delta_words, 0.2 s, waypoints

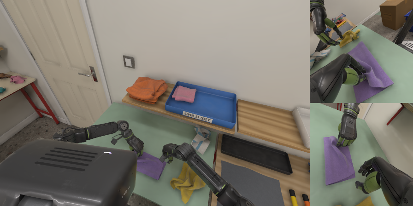R 73 820 432, -5 99 -10, -38 7 92, 25, tips 15 27 124, 21 67 125, 4 67 125, -13 67 122, -27 69 110. L -119 884 486, -7 99 -12, -89 -1 46, 1, tips 14 -37 126, 21 -54 126, 4 -52 126, -13 -47 121, -27 -49 109. Base. Camera 923, 0 67 75, 100 0 0

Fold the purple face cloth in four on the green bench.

R right 0t500500500i500500500m500501500r500500500l500500500 L right 2 down 5 away 17 tipaway 1 tipright 1 close 1t503474490i498515494m500506497r500500500l500500500 B500500500
